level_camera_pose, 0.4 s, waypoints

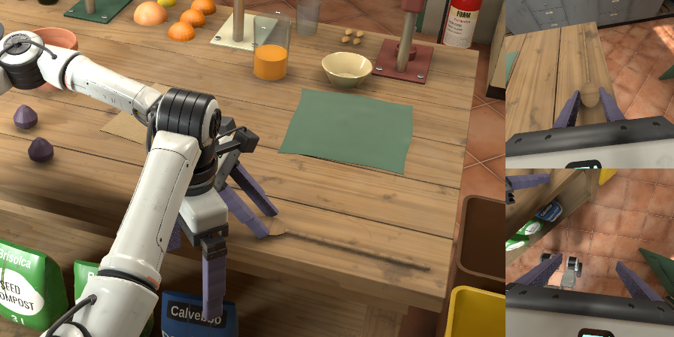R -57 720 675, 0 100 0, 46 0 -89, 128. L 56 867 948, 66 72 -21, -31 0 -95, 46. Camera 886, 2 62 78, 100 -4 0
R486680419500600500546500411128 L514717487566572479469500405046

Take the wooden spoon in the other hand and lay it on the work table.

R490680432509600503537500407088 L510708487566572479470500405036
